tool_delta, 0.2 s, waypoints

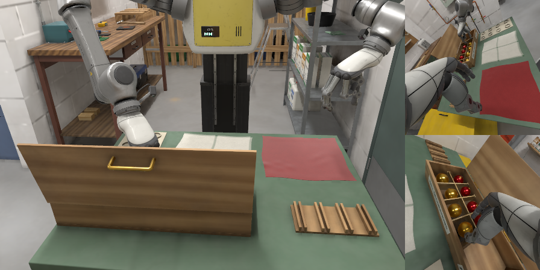R -150 448 672, -2 100 3, 52 4 -85, 25, tips 14 21 134, 17 79 135, 7 47 79, -11 44 71. L 369 337 805, 0 100 0, 93 1 36, 68, tips 12 -9 134, 26 -93 136, 7 -93 135, -11 -44 71. Base. Camera 539, -1 47 88, 100 3 0

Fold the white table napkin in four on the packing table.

R507491466500500500503t499498500i500503500m500500501r500500501 L499500500500500500501t500500500i500500500m500500500r500500500 B500500500
